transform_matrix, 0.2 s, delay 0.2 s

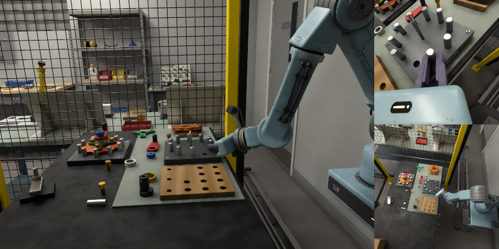R 564 -84 32, 71 -61 -36, -65 -76 0, 13. Base. Camera 685 692 318, -5 -96 -27, -100 6 -3
matrix: 0.271 -0.650 0.710 0.564 -0.237 -0.760 -0.605 -0.084 0.933 -0.004 -0.360 0.032; gripper: 0.013
base: 0.000 0.000 0.000

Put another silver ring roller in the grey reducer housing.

matrix: 0.270 -0.650 0.710 0.565 -0.237 -0.760 -0.605 -0.084 0.933 -0.005 -0.360 0.032; gripper: 0.028
